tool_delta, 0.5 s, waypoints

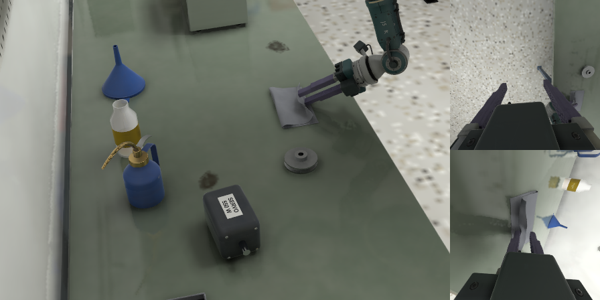R 133 868 1245, -84 51 18, -52 -85 -7, 20. L 471 603 1016, 0 100 0, -98 0 -18, 80. Camera 897, -5 63 77, 100 7 0

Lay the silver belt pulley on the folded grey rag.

R486504460513499496500 L500500500
